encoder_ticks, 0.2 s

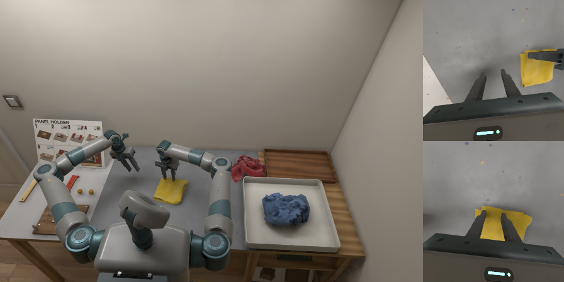R joints 83 6 -90 76 -97 87 -98, 649 51 29, 0 0 -100, -21 -98 0, 44. L joints 86 47 -86 91 -82 80 35, 655 258 92, 0 -26 -97, -13 -96 26, 44. Torso joints 649. Base. Camera -354 -232 1349, 71 2 -70, 5 -100 2
2992,2119,1019,2911,945,3038,929,44,3021,2586,1070,3086,1111,2962,2449,44,649,0,0,2048

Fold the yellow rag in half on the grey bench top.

2987,2125,1016,2913,941,3033,927,44,3021,2586,1070,3086,1111,2962,2449,44,649,0,0,2048
